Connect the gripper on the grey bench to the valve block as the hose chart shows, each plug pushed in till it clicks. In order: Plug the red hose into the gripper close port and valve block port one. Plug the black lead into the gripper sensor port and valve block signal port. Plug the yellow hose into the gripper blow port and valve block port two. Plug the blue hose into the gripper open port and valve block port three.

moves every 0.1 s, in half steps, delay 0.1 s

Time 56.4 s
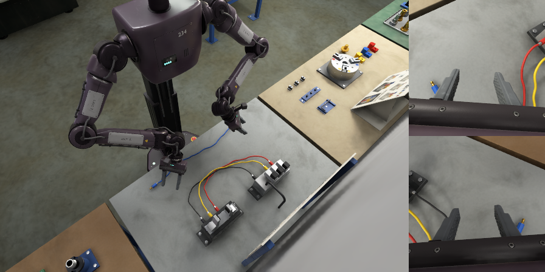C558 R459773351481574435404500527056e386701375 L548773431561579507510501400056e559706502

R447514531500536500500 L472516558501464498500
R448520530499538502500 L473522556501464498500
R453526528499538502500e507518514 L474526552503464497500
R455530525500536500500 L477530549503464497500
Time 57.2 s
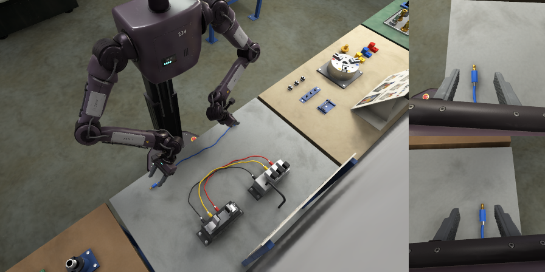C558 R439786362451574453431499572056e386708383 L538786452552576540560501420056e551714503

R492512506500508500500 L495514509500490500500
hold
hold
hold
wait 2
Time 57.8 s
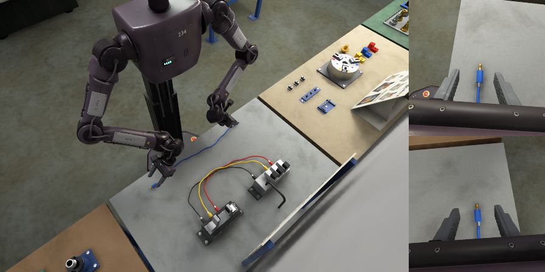C558 R437788363448574456435499576056e386710385 L537788454549575543565501424056e549715502

R502498501
hold
hold
hold
R497508500498500499480 L506506502498500499480
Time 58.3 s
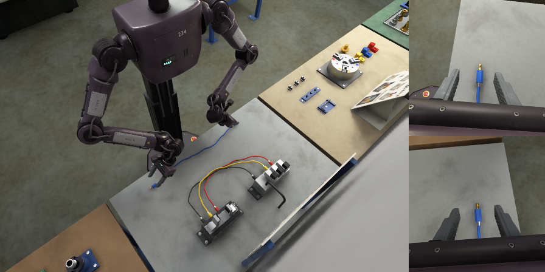C558 R438788363448574456435499576056e387711385 L538788454549575543565501424056e549715502

R494518498498498499500 L513516503
R493526499 L516528506500498500500
R494532500500498500500 L515534505
R497534500 L507534504
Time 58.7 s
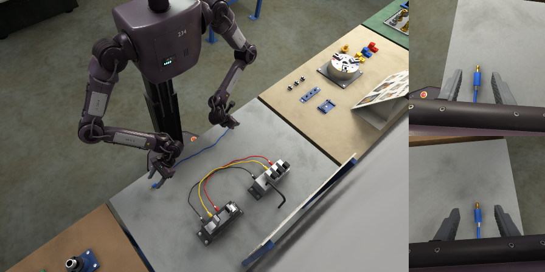C558 R437793362449573455434500575054e387711387 L540793454549575544566500425040e547716503

R500532500500498500500 L502530501
R499524502 L499524502500500500500
R499514502 L499514502
R499506502 L499506502
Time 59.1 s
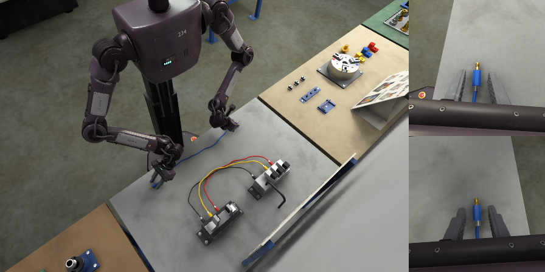C558 R437799362449573455433500574036e389714389 L541799454549575544566501425036e544719503

hold
hold
R499498502500500500464 L499498502500500500464
hold
hold
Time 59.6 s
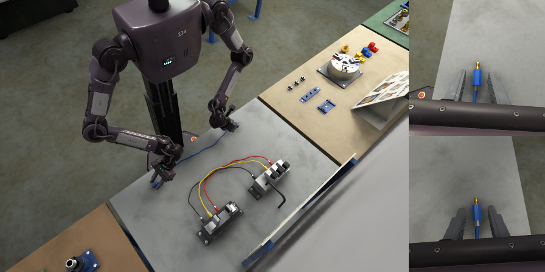C558 R436800362449573455433500574036e389715390 L541800455549575544566501425036e543719503

hold
hold
hold
hold
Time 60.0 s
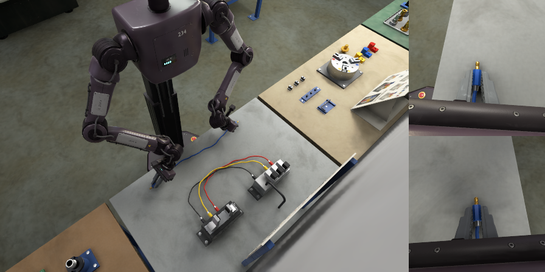C558 R436800362449573455433500574013e389715390 L541800454549575544566501425013e543719503

hold
R503484503500494500500 L500484500500506500500
R507466504500486500500 L498468496500514500500
R514448502500478500500 L499450489498524499500
R523436501500470500500 L501436483500532500500
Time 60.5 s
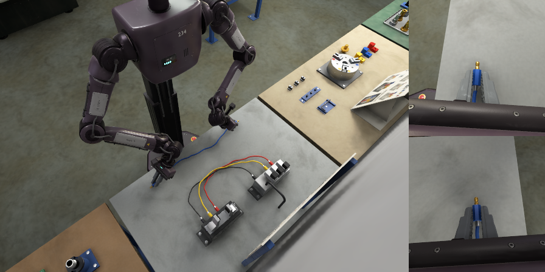C558 R438795362453574451428500569013e387712387 L541795453552575540560500420013e546717503

R533436499500466500500 L504436474500534500500
R538442498500466500500 L506442468500534500500
R544450495500466500500 L508450462500536500500
R546454492500464500500 L511456457500536500500e530474483
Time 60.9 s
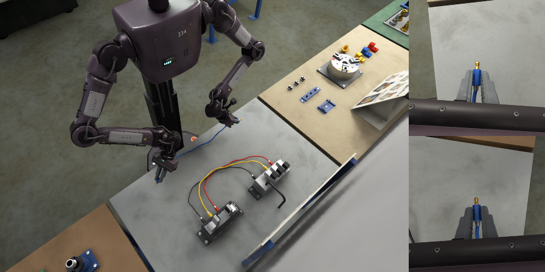C558 R447781361469574440411500546013e385702376 L542780446562575522534500406013e557708501

R552458492500464500500 L511460454500536500500e526476482
R556464490500466500500 L513462451500536500500
R557468488500466500500 L513466448500536500500
R559470490500464500500 L514470446500536500500
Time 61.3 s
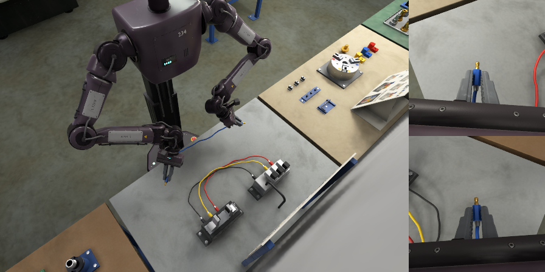C558 R459773358486574434402499520013e387698372 L545772434566575505506500400013e562703498

R560472488498466499500 L516474445500536500500
R563476488500466497500 L515476442499536502500
R566480488501464498500 L515480442497536500500
R566486488500464500500 L515484442498536499500
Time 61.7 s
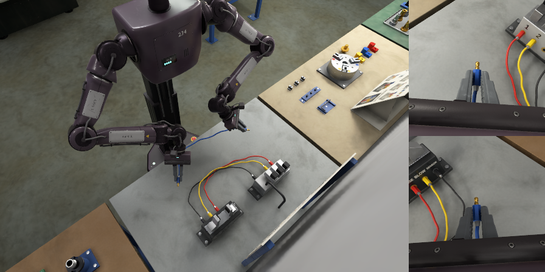C558 R471768356502574432400500497013e389696370 L548768423564576489482500402013e564701498

R566492488500466500500 L517490441500536500500
R567496486500466500500e512516508 L516498438500536500500
R568506485500464500500e513520509 L518508436500536500500
R573516486500464497500e522518505 L517514433499538502500
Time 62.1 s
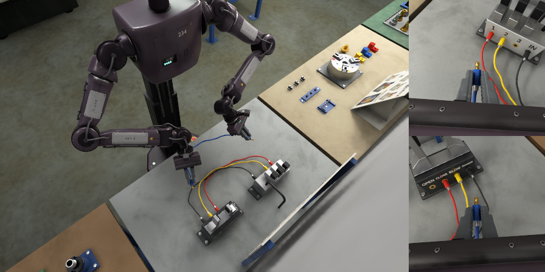C558 R488767352522574436406499467013e392699370 L553767407559575470453501412013e565700499

R577526484500464497500e533516502 L517528431499538502500
R580540484500464500500e545516499 L520540428497536500500
R579554478500468500500 L523552427497532500500
R573562476501472498500 L526562430500530500500e486518461
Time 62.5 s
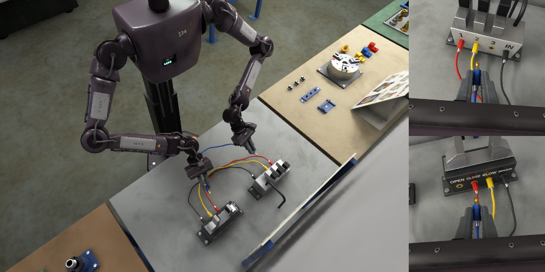C558 R504774348536574443416499446013e398701370 L557774393549575456433500425013e564702496

R558562476501480498500 L522564443500522500500
R541560480500488500500 L518558460499514502500
R523544485500494500500 L512544476
R509528492 L508528488
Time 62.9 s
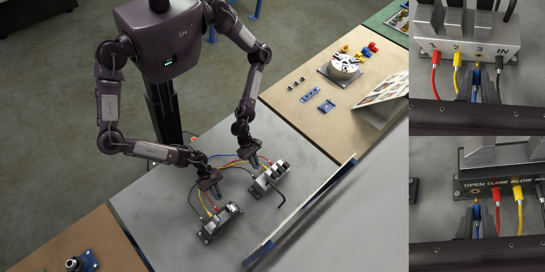C558 R516788342543574448424499435013e410705371 L562787381542575450423500436013e561705488

R503512497 L503512497
R500502500 L499502502
hold
hold
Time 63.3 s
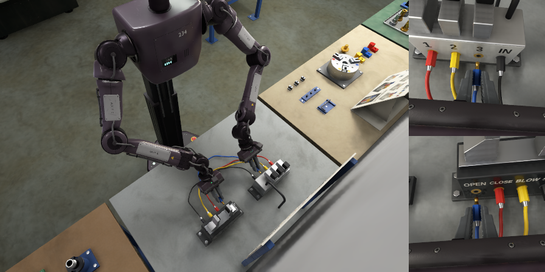C558 R517791341544574449424500435013e413706372 L563790380542575449423500436013e559706486

R501498496 L503500497
R505500491 L505500491
R505500491 L506500490
R504498493 L505498491
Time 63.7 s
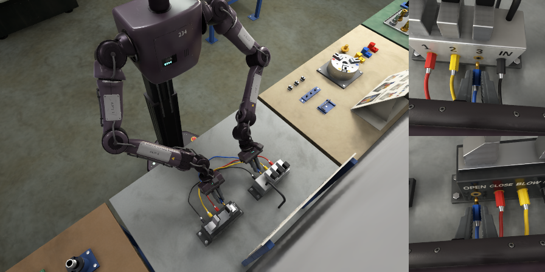C558 R518791340544574449424500435013e414706372 L564791379542575449423500436013e559707485

R505498494 L506498492
R508498494 L506498492
R508498491 L506498492
R510498488 L510498488
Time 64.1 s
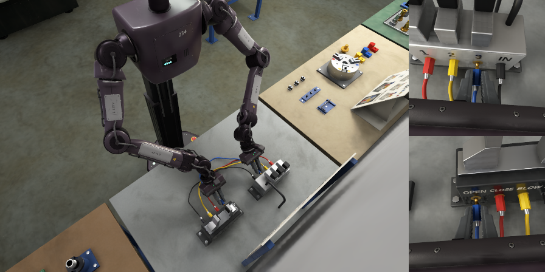C558 R519791339543574448424499435013e416706372 L565791377542575450423500436013e559707484

R514498483 L514500483
R514500480 L514500483
R513500482 L514500483
R515500479 L517500480
